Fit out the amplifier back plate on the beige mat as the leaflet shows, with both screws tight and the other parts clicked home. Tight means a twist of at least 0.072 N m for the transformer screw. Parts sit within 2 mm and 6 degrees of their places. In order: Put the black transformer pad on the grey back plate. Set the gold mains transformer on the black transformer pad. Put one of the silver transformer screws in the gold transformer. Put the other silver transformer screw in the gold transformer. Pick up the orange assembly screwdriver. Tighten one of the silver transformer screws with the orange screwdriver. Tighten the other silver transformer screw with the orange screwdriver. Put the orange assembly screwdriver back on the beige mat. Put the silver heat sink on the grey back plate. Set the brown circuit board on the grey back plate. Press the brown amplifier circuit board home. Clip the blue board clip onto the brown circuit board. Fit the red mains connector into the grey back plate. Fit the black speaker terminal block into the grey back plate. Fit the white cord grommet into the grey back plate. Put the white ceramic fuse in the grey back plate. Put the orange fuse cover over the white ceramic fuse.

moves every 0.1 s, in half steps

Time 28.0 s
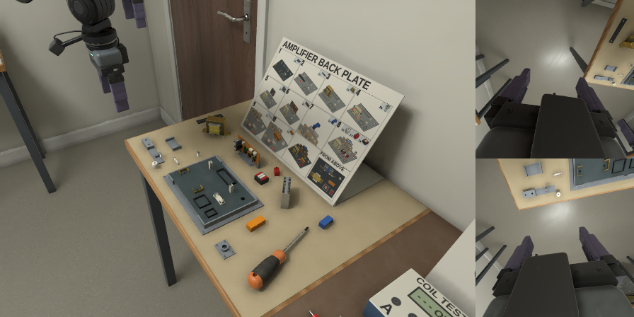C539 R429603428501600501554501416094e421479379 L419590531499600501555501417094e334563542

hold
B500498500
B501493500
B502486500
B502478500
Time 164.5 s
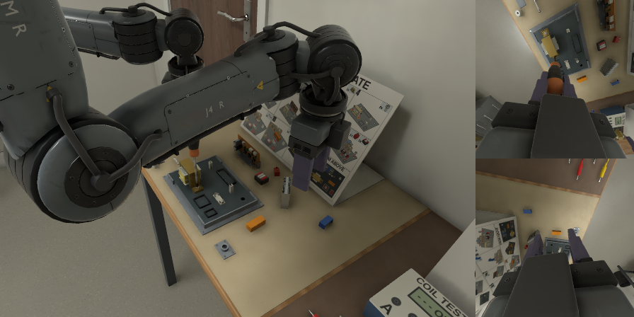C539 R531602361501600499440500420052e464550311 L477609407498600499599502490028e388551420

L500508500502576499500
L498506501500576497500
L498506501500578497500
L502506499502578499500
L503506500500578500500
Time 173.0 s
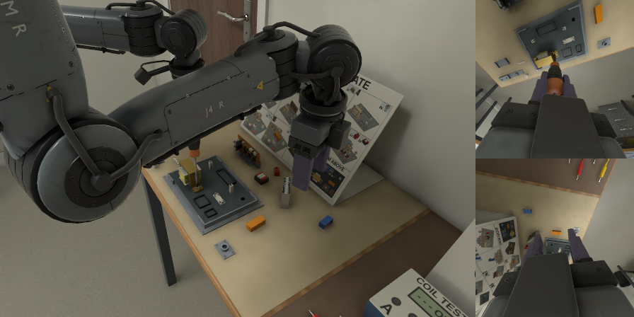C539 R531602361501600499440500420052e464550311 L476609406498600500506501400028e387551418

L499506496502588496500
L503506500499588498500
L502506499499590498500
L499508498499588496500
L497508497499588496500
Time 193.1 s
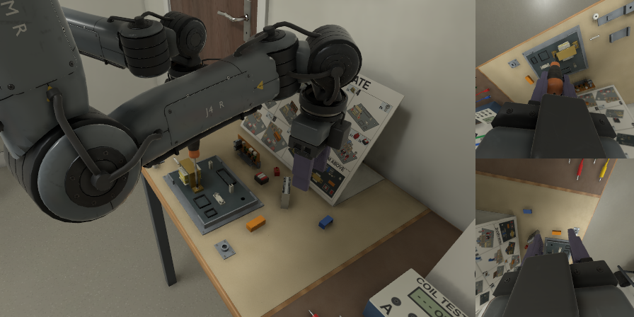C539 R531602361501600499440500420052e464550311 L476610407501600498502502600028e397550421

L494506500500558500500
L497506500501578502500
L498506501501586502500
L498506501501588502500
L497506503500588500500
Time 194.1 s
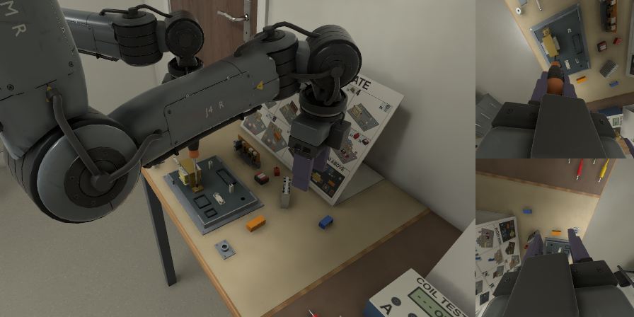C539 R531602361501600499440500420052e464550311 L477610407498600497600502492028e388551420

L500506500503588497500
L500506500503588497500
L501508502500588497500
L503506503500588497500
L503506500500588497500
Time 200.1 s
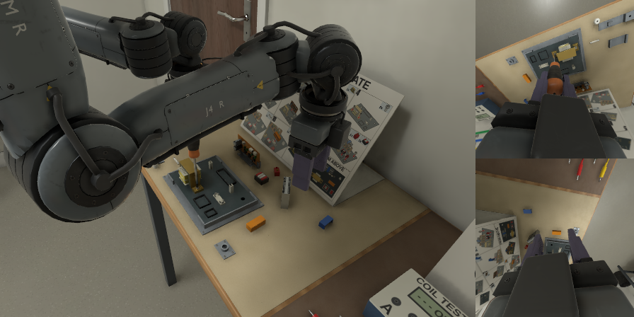C539 R531602361501600500440500420052e464550311 L476609407501600498494502600028e398550421

L499512498500504500500
L495510497502510499500
L494508500499520498500
L496506501499532498500
L494504500500542500500
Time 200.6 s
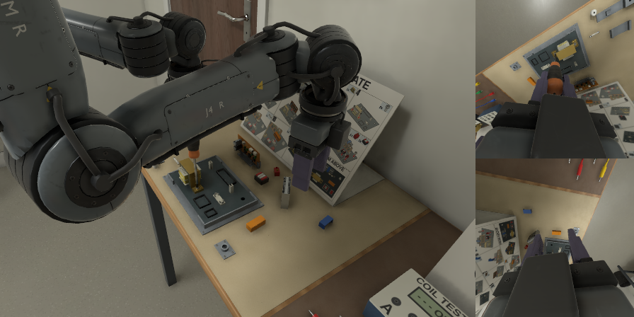C539 R531602361501600499440500420052e464550311 L476610407501600498509502600028e397551420

L496504501500548500500
L497506500501550502500
L497506500501550502500
L497506500501550502500
L497508503500550500500
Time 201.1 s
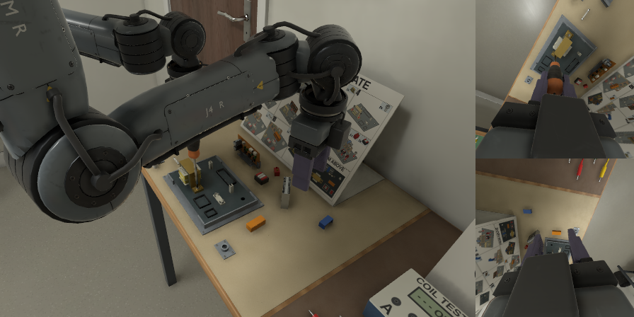C539 R531602361501600499440500420052e464550311 L476610407500600498557502582028e393551421

L497508503500552500500
L498508501501550502500
L500500500500494500500
hold
hold
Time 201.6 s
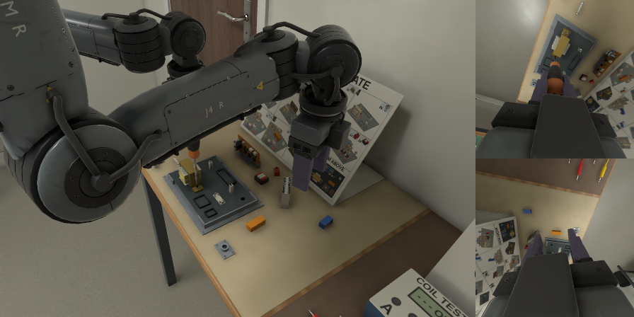C539 R531602361501600499440500420052e464550311 L477610407500600497566502575028e392551420

hold
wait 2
L500504500
L500510500
L500512500
hold
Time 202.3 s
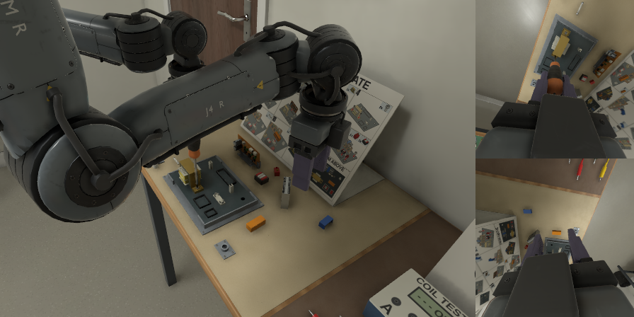C539 R531602361501600499440500420052e464550311 L477610407499600497566503575028e393551420

L497512500499502498500
L496510498500504497500
L497508497502508499500
L500508500500508500500
L498508501499506498500
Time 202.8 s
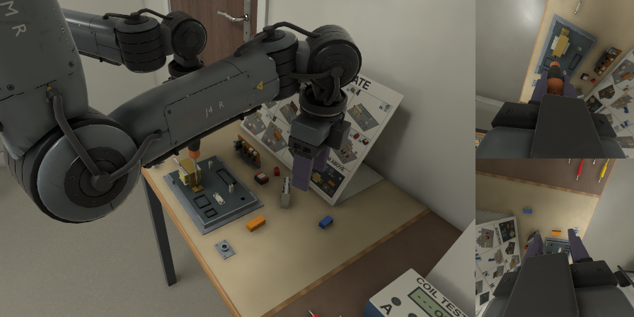C539 R531602361501600499440500420052e464550311 L477610407499600497569503572028e393551420

L498508501499508498500
L497508497502508499500
L497508497502506499500
L498508501499504498500
L498508501
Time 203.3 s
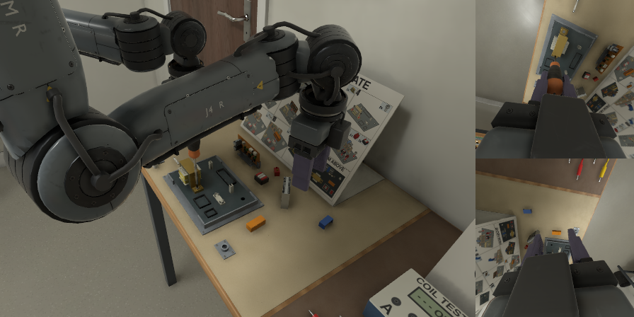C539 R531602361501600499440500420052e464550311 L477610407500600497573502569028e392551420

hold
hold
hold
hold
hold
L499510498502502499500
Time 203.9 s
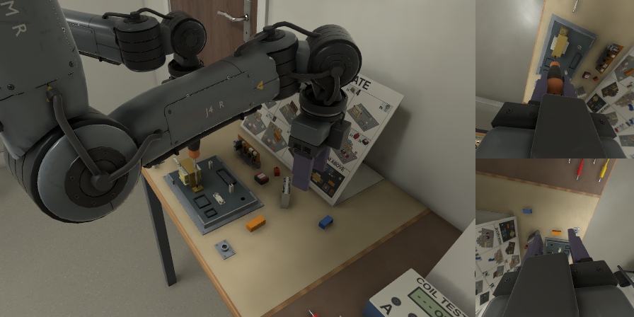C539 R531602361501600499440500420052e464550311 L477610407499600497573502568028e392551420

L500510500500506500500
L498510501499506498500
L496510498500506497500
L499510498502508499500
L500510500500510500500
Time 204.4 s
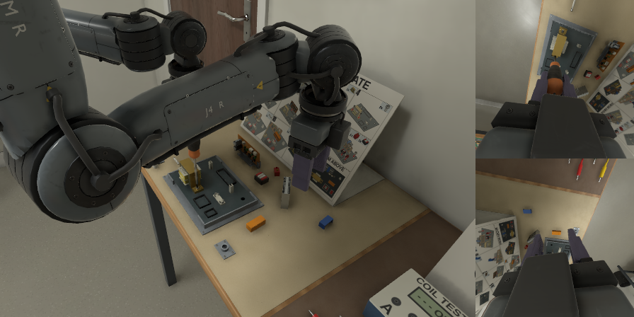C539 R531602361501600499440500420052e464550311 L477610407499600497577503564028e392551420

hold
L497508500500504497500
L497510500500504497500
L499510498502504499500
L499510498502504499500
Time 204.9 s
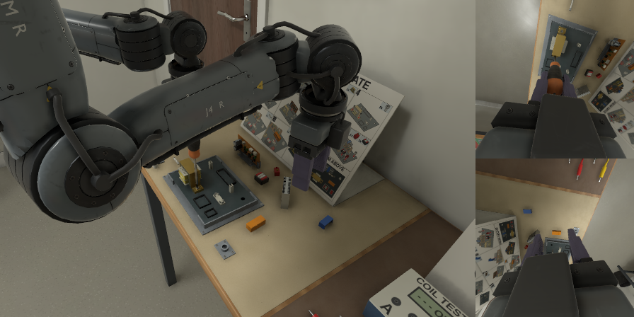C539 R531602361501600499440500420052e464550311 L477610407499600497578503562028e392551420

L498510501499504498500
L500500500500500500500
hold
hold
hold
hold
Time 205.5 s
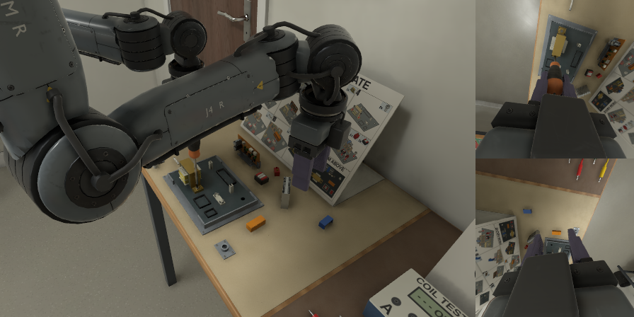C539 R531602361501600499440500420052e464550311 L477610407499600497579502562028e392551420

L500488500
L500476497500498500500
L500466497500490500500
L502462496500482500500
L503460495501478502500
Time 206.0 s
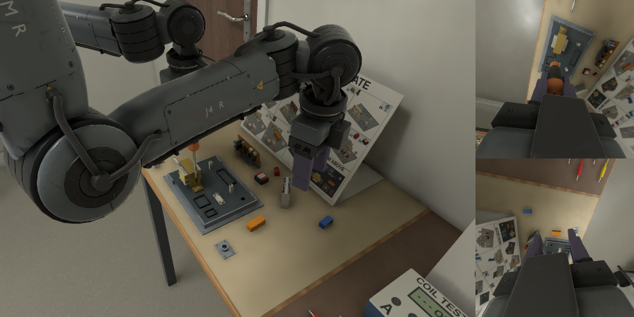C539 R531602361501600499440500420052e464550311 L477603406500600497574502567028e394551426

L503458495501476502500
L500462500500474500500
L495468507500474500500
L489480515500474500500
L483492523500472500500
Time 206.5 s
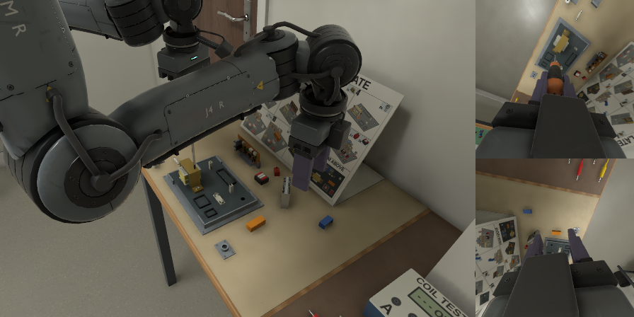C539 R531602361501600499440500420052e464550311 L476594407500600498555502583028e397549436

L483498529501470502500
L482500531501470502500
L482500534500472500500
L481500530500472500500
L482498531500470500500
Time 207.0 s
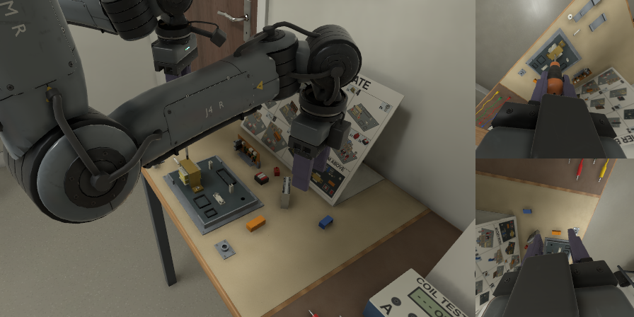C539 R531602361501600500440500420052e464550311 L470593416500600498529502596028e393548442

L484498530500470500500
L484500530501472502500
L486504526501472502500
L489512521500470500500
L492522509500470500500
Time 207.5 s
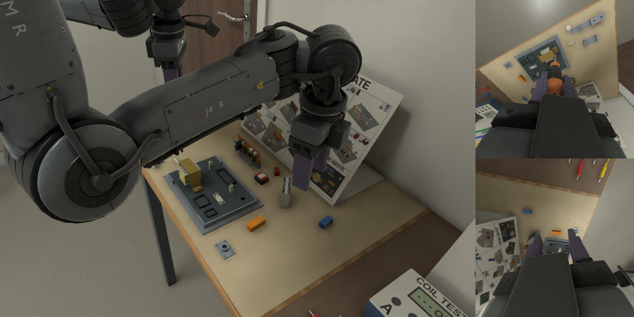C539 R531602361501600500440500420052e464550311 L466594424501600498501502600028e389547445

L494530500502472499500
L497532497502472499500e487510464
L500534500500472500500
L501534502500474500500
L503530500500482500500
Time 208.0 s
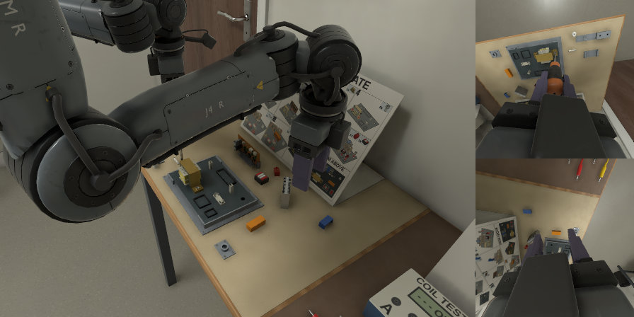C539 R531602361501600499440500420052e464550311 L465603424501600499474502596028e386549436

L502522496500492500500
L502512496
hold
hold
hold
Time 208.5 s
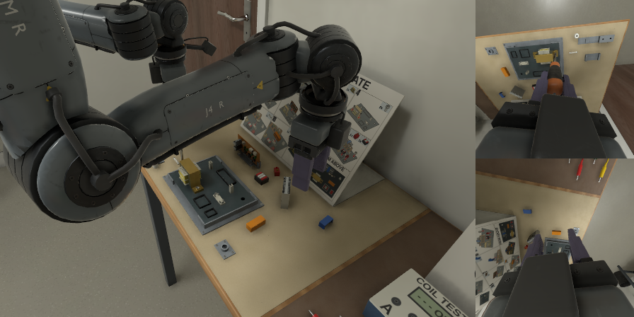C539 R531602361501600499440500420052e464550311 L466607423501600499470502595028e387550431

L500504500
L501510502
L500516500
L500518500
L499516498
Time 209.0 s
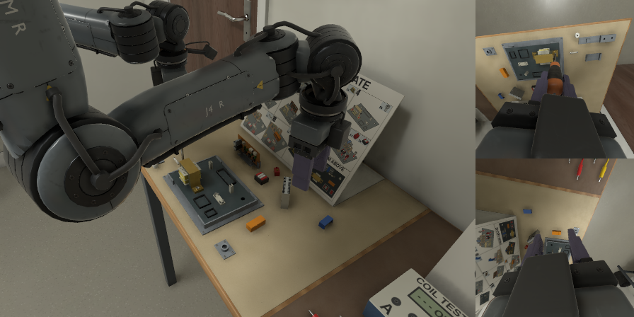C539 R531602361501600499440500420052e464550311 L466609423501600499470502596028e387551428

L497514500500504500500
L495512497502514499500
L495508497502526499500
L496506498500546500500
L496504498500570500500
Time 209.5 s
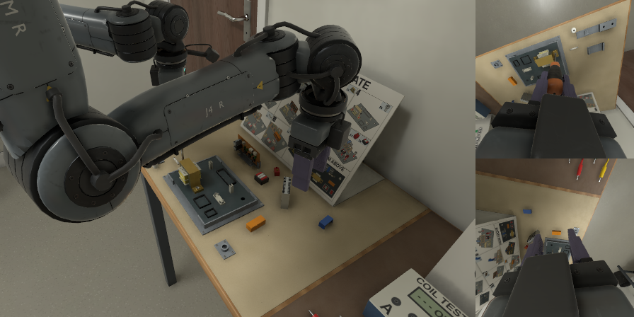C539 R531602361501600499440500420052e464550312 L466609423501600499499501600028e385551427

L496504498500584500500
L496506498500588500500
L497506497501588502500
L497506497501588502500
L497506500500588500500
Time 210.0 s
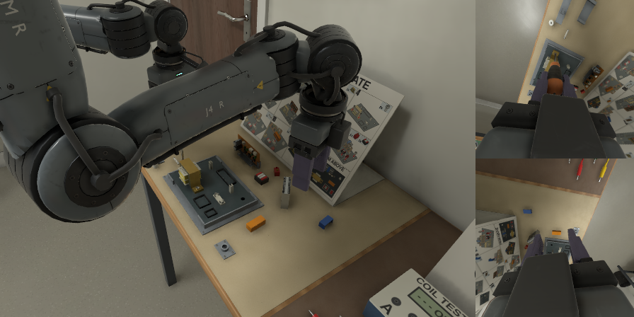C539 R531602361501600499440500420052e464550311 L466609422500600499573501568028e380551425

L496506498500588500500
L497506500500588500500
L496506501500590500500
L497508500500588500500
L497508500500588500500
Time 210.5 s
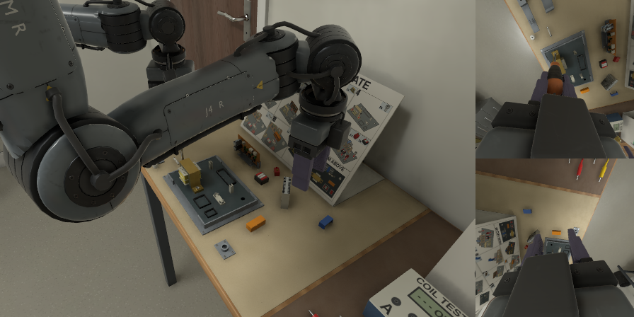C539 R531602361501600500440500420052e464550312 L466609422498600499600502491028e376550421

L497506500500588500500
L497506500500588500500
L496506498502590499500
L497506500500590500500
L498506501500588500500
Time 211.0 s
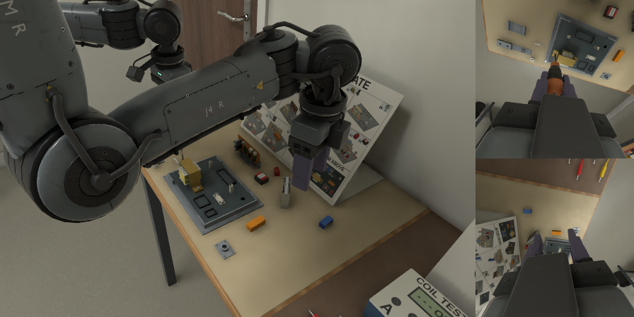C539 R531602361501600499440500420052e464550311 L465609422498600501559502419028e375550420

L498508501500588500500
L498508501500588500500
L498506501500588500500
L500506500500588500500
L498508501500588500500
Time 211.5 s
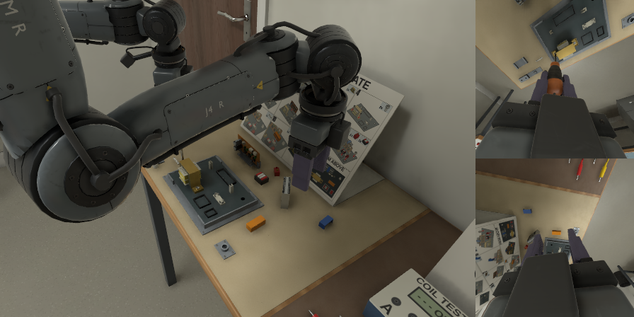C539 R531602361501600499440500420052e464550311 L465609422499600501488501401028e376550417

L500508500500588500500
L497506503499588498500
L499506498500588500500
L500506500500588500500
L500508500500590500500
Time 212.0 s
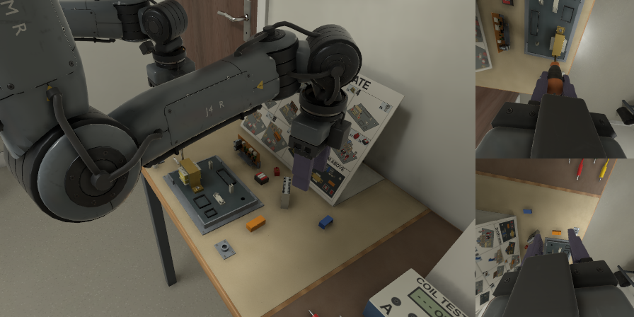C539 R531602361501600499440500420052e464550311 L465609423501600501414501450028e379551415

L499508498500588500500
L499508498500568500500
L499508498500534500500
hold
hold
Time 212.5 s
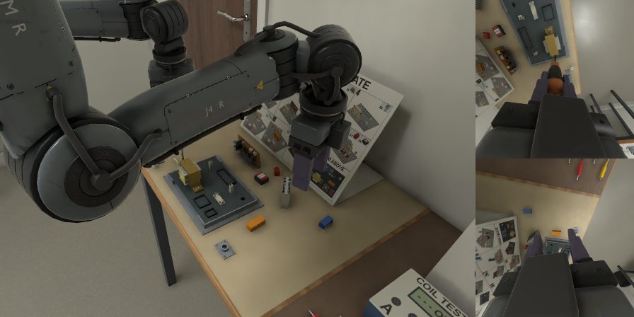C539 R531602361501600499440500420052e464550311 L465609423501600501401501487028e382551414

L496502498500492500500
L496496498500484500500
L498492501498482501500
L498490501498476501500
L500492500500446500500
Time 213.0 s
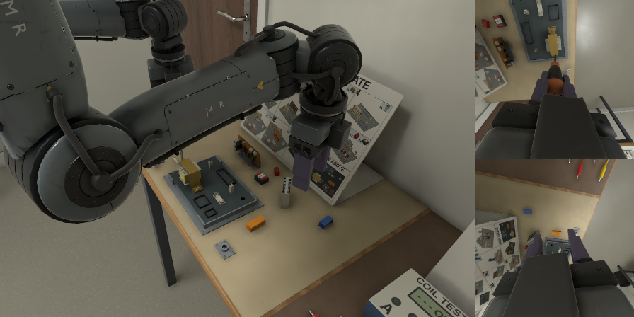C539 R531602361501600499440500420052e464550311 L464608423501600501406501467028e381551412

L500496500501414502500
L498498501500400500500
L499500498502400499500
L497500497502400499500
L500500497500398500500
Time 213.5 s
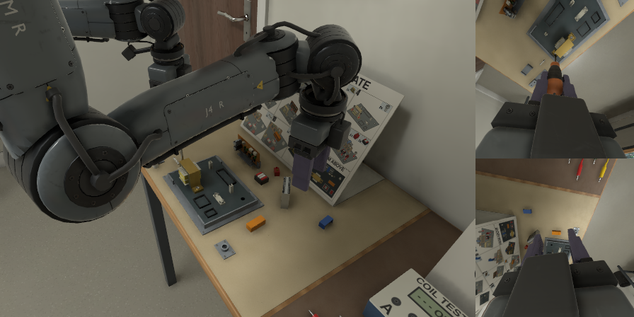C539 R531602361501600499440500420052e464550311 L465607422500600502473502404028e376550416

L499502496500398500500
L500502497500400500500
L500500500500398500500
L502498499500398500500
L500498497502398499500
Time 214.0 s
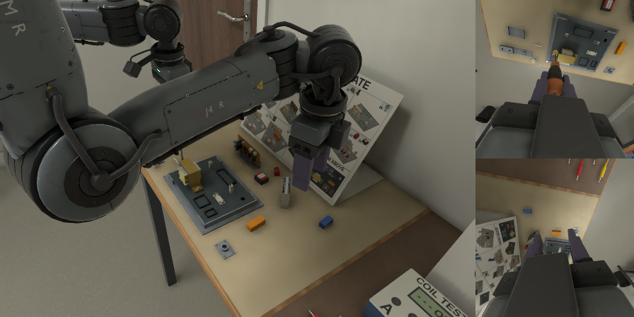C539 R531602361501600499440500420052e464550311 L465608421498600501558502418028e375550419

L502498499502400499500
L503500500500400500500
L502500499500398500500
L502500499500398500500
L501500502500398500500
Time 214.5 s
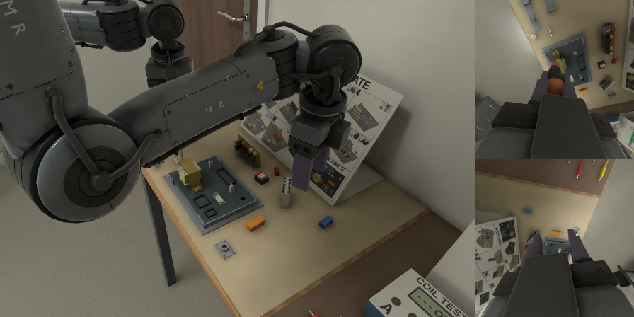C539 R531602361501600499440500420052e464550311 L466607422499600499599502513028e376550423

L503500500500398500500
L503500500500400500500
L503500500500400500500
L501498502500398500500
L501498502501398502500
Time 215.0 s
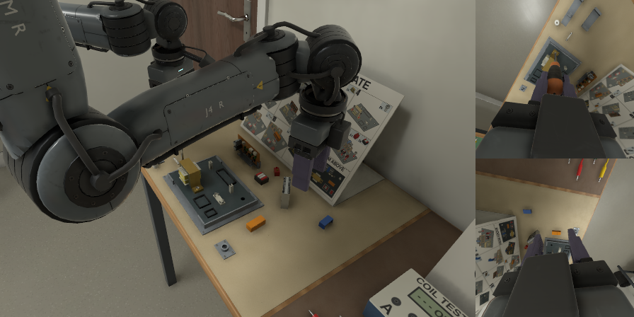C539 R531602361501600499440500420052e464550311 L466607423500600498543502590028e381551426

L501500502501398502500
L501500504500400500500
L500500503500406500500
L498500501500442500500
L501500502501482502500
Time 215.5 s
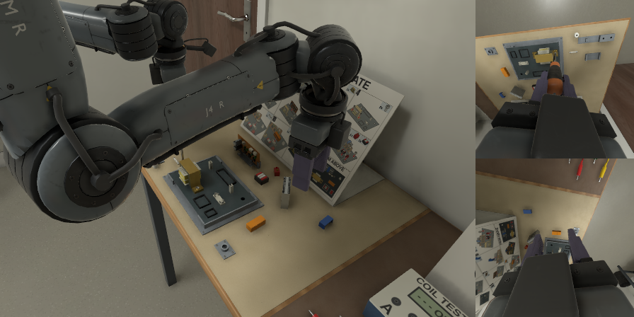C539 R531602361501600499440500420052e464550311 L466607423501600499470502595028e386550430

hold
L500500500500500500500
hold
hold
L502506499
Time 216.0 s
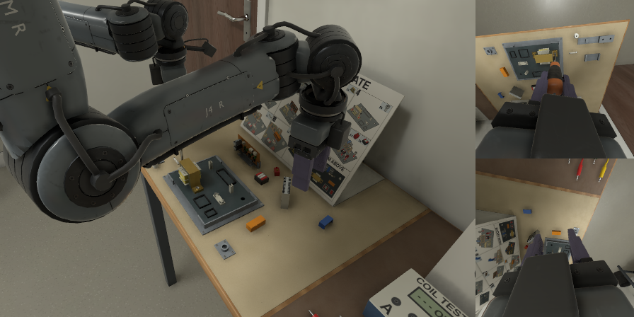C539 R531602361501600499440500420052e464550311 L466608423501600499470501595028e387550430

L500512500
L500512500
L500512500
L496512501500504500500
L496512501500510500500
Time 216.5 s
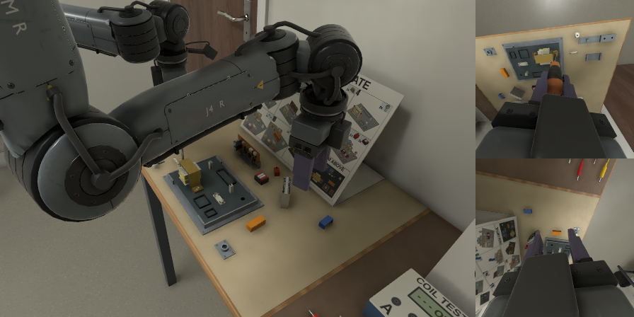C539 R531602361501600499440500420052e464550312 L466609423501600498472502596028e387551427

L496508498502520499500
L499506498501536502500
L497504500500558500500
L496506501500578500500
L496506495503586500500
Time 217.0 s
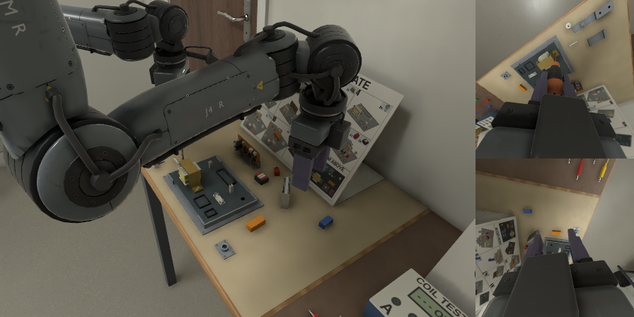C539 R531602361501600499440500420052e464550311 L466609423501600498523502597028e383551425

L499506498501588502500
L496506501500588500500
L496506501500588500500
L497506500501590502500
L496508498503588500500
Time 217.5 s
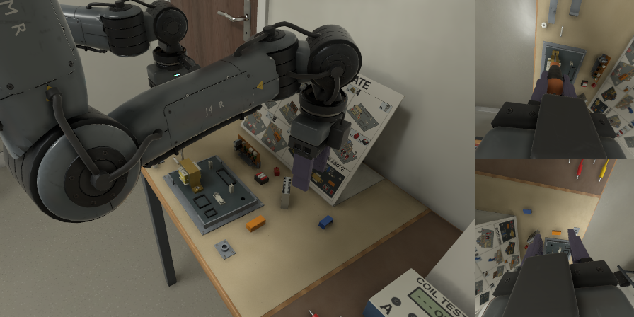C539 R531602361501600499440500420052e464550312 L467609422499600498588502548028e379551423

L496508501500588500500
L496506501500590500500
L496506498503588500500
L496506501502588499500
L497508503500588500500
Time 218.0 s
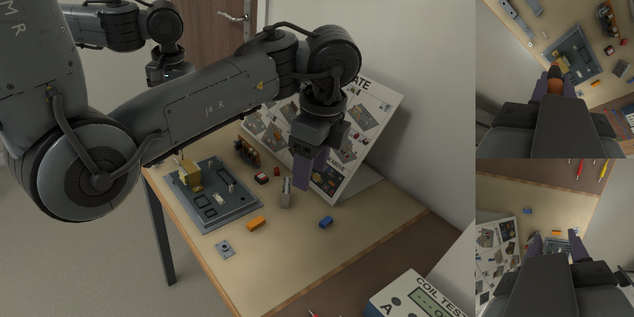C539 R531602361501600499440500420052e464550312 L466609422498600499594501467028e375550421

L498508501501588502500
L497506503500590500500
L496506501502588499500
L497508500502588499500
L500508503500588500500
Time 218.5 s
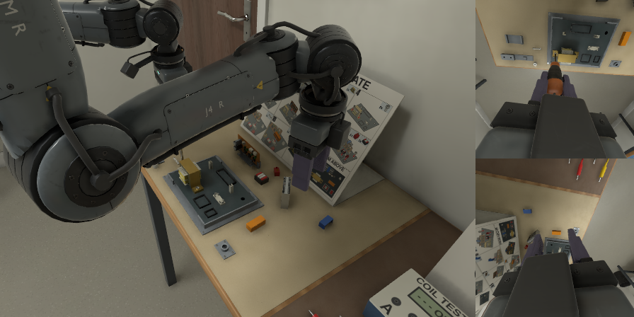C539 R531602361501600499440500420052e464550311 L465609422498600501538501407028e374550418

L500506503500590500500
L498506501502588499500
L498508501502588499500
L500508503500588500500
L501506502500588500500
